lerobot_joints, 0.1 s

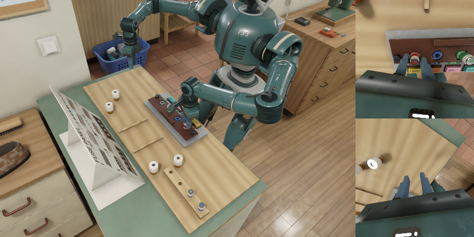R joints 79 67 -78 107 -93 93 89, 433 -331 141, 0 0 -100, -76 -64 0, 28. L joints 89 32 -103 108 -95 77 63, 408 94 69, 0 0 -100, -25 -97 0, 32. Torso joints 431. Base. Camera 910 639 873, -44 -53 -73, -80 59 5
{"right_j1.pos": 78.9, "right_j2.pos": 66.8, "right_j3.pos": -77.6, "right_j4.pos": 106.8, "right_j5.pos": -93.5, "right_j6.pos": 93.1, "right_j7.pos": 89.2, "right_grip.pos": 25, "left_j1.pos": 89.0, "left_j2.pos": 31.6, "left_j3.pos": -103.5, "left_j4.pos": 108.2, "left_j5.pos": -95.3, "left_j6.pos": 76.8, "left_j7.pos": 62.5, "left_grip.pos": 29, "t1.pos": 431.2, "forward.pos": 0.0, "left.pos": 0.0, "turn_left.pos": 0.0}

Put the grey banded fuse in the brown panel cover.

{"right_j1.pos": 78.9, "right_j2.pos": 66.8, "right_j3.pos": -77.6, "right_j4.pos": 106.8, "right_j5.pos": -93.5, "right_j6.pos": 93.1, "right_j7.pos": 89.2, "right_grip.pos": 25, "left_j1.pos": 90.9, "left_j2.pos": 32.5, "left_j3.pos": -102.0, "left_j4.pos": 108.9, "left_j5.pos": -93.1, "left_j6.pos": 78.7, "left_j7.pos": 61.8, "left_grip.pos": 29, "t1.pos": 431.2, "forward.pos": -0.1, "left.pos": 0.1, "turn_left.pos": 0.0}
